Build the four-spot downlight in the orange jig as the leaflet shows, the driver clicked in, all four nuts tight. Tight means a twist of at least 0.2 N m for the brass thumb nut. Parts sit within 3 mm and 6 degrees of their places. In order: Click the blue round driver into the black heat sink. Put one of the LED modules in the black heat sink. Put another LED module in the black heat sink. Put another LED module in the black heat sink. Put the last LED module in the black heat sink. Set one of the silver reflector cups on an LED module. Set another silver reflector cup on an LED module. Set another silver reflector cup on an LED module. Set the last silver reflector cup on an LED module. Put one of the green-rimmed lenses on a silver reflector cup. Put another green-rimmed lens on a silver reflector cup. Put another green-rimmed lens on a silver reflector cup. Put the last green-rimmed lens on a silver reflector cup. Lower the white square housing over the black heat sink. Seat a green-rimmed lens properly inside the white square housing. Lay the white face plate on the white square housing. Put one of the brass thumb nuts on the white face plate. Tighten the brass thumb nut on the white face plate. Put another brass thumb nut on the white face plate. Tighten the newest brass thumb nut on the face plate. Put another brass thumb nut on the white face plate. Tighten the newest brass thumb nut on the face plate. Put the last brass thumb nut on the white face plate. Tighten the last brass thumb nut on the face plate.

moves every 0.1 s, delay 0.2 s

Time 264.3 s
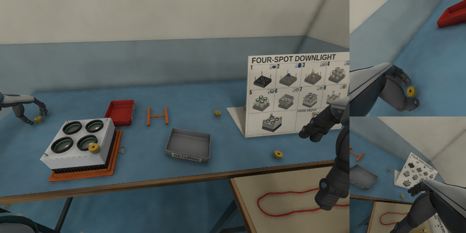C541 R553548279500600500546500589096t515488623i521606624m504606625e610521243 L353605365500600500481500402042t516481625i521424625m504424625e375540280

L500501500t500495500i500504500m500505500
Lt500501500i500504500m500503500
Lt500496498i500502499m500501499
Lt500491497i499505499m500503499
Lt501488496i499505498m500503498
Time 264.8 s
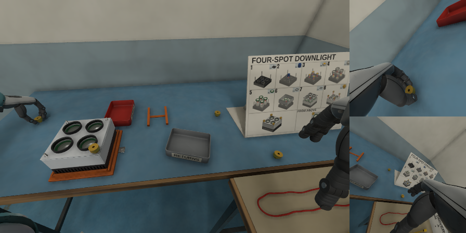C541 R553548279500600500546500589096t515488623i521606624m504606625e610521243 L353606365500600500481500402021t516472625i521435625m504436626e375540280

Lt500491498
L504493498i500506498m500504498
L512479494500498500500m501504499
L523470489500496500500
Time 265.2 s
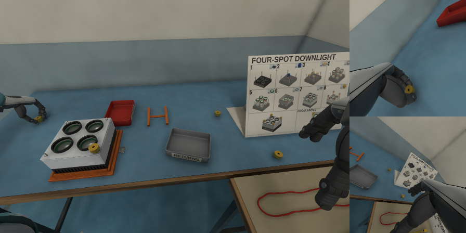C541 R553548279500600500546500589096t515488623i521606624m504606625e610521243 L353606365500600500481500402018t516469624i521435625m504436625e375540280

L534468484500495500500t501490497
L542471481500494500500t501489497i499507499m500505499
L546473479500494500500t501487496i499508498m500505498
L548475478500494499500t501487496i499509498m500506498e504468474
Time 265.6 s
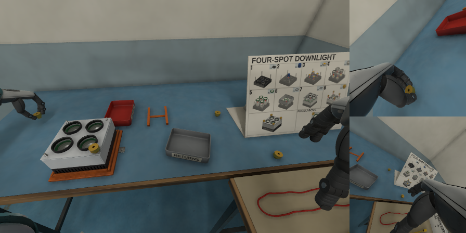C541 R553548279500600500546500589096t515488623i521606624m504606625e610521243 L361595361500600500486500401018t515469624i521436625m504436625e373532270

L548477478500494499500e506470478
L548478478499494499500
L548479478499494499500
L547482478500494499500
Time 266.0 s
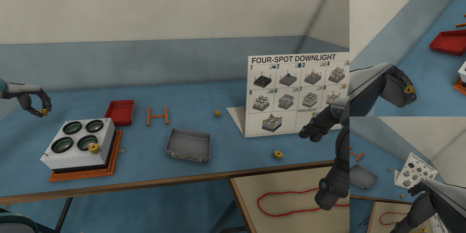C541 R553548279500600500546500589096t515488623i521606624m504606625e610521243 L381585352499600501495501400017t516469624i521436625m504436625e374518258

L545485479500494499500
L538491482500495499500
L527498487499496499500
L516503492
